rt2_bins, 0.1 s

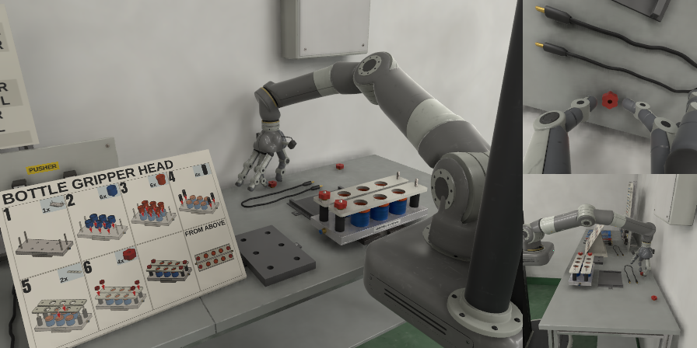R 780 -51 33, 0 0 -100, -21 98 0, 43, tips 0 -34 176, 30 125 156, 0 32 178, -30 125 157. Base. Camera -268 625 524, 80 -48 -36, -53 -85 -4

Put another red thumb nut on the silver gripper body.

0 128 128 127 128 128 128 182 128 128 128 128 128 128 128 128 128 128 128 128 128 128 128
